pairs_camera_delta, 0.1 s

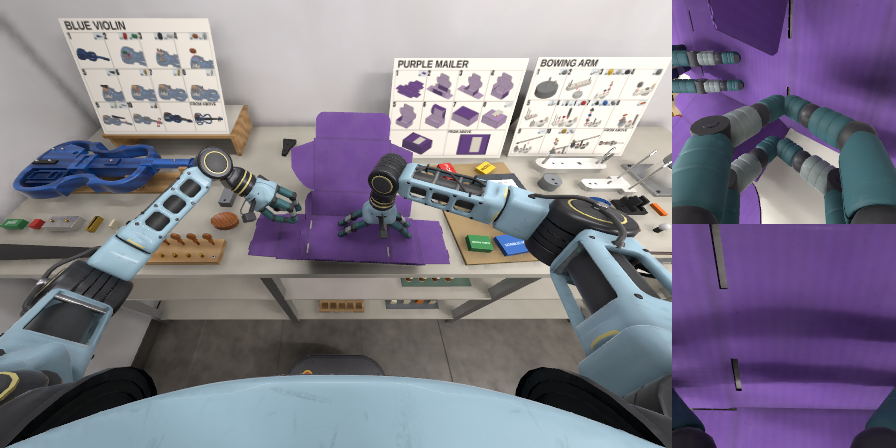R 110 24 648, 1 57 82, -100 -1 2, 112, tips 19 -93 114, 19 95 112, -19 96 112, -19 -95 113. L -115 -28 610, 67 45 59, -74 36 57, 0, tips 19 5 130, 19 -5 131, -19 -8 132, -19 1 128. Base. Head 0 55. Camera 541, 0 -57 -82

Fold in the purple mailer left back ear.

R: position x=-1 y=+23 z=-5 rotation rx=-0.1 ry=-0.6 rz=-0.7 thumb thumb_x=+1 thumb_y=+1 thumb_z=+0 index index_x=+0 index_y=-3 index_z=+2 middle middle_x=+0 middle_y=-1 middle_z=+1 ring ring_x=+0 ring_y=+1 ring_z=+0 | L: position x=-17 y=+15 z=-62 rotation rx=-0.1 ry=-11.8 rz=+5.8 grip=+19 thumb thumb_x=+0 thumb_y=+13 thumb_z=+1 index index_x=+0 index_y=-15 index_z=+1 middle middle_x=+0 middle_y=-11 middle_z=+0 ring ring_x=+0 ring_y=+19 ring_z=+4 | base forward=+0 left=+0 turn_left=+0.0
